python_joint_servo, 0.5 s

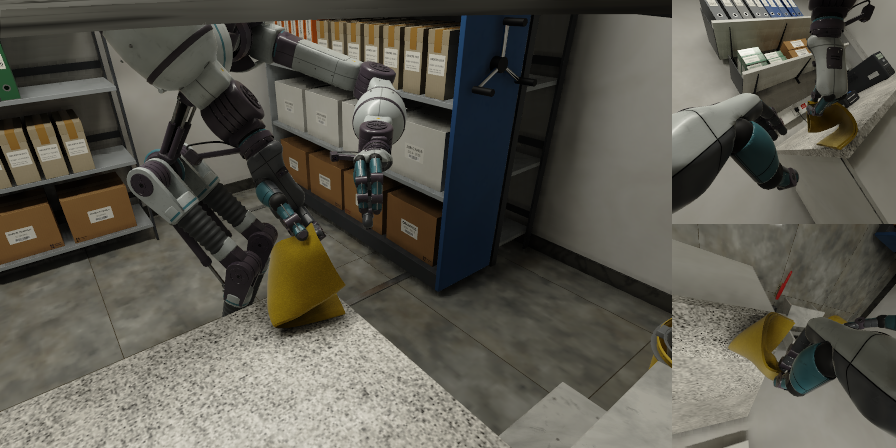R joints 33 131 -46 130 14 -26 -15, 502 -686 985, 61 -75 -26, 24 49 -84, 1, tips 24 44 154, 29 65 156, 6 66 156. L joints 101 -2 -94 85 -14 -6 87, 587 -522 946, 9 -74 -67, -9 66 -74, 67, tips 21 -14 153, 30 -102 155, 6 -102 154. Torso joints 408. Camera 670 -1273 1339, -17 86 -48, 98 18 -3
right.servo_j([0.575, 2.280, -0.809, 2.270, 0.249, -0.451, -0.259])
right.gripper.move(0.001)
right.move_thumb(0.024, 0.044, 0.154)
right.move_index(0.029, 0.065, 0.156)
right.move_middle(0.006, 0.066, 0.156)
left.servo_j([1.766, -0.037, -1.638, 1.480, -0.245, -0.097, 1.510])
left.gripper.move(0.067)
left.move_thumb(0.021, -0.014, 0.153)
left.move_index(0.030, -0.102, 0.155)
left.move_middle(0.006, -0.102, 0.154)
torso.move(0.408)

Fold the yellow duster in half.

right.servo_j([0.531, 2.251, -0.797, 2.264, 0.241, -0.487, -0.273])
right.gripper.move(0.000)
right.move_thumb(0.025, 0.078, 0.140)
right.move_index(0.028, 0.040, 0.144)
right.move_middle(0.007, 0.055, 0.150)
left.move_index(0.030, -0.102, 0.154)
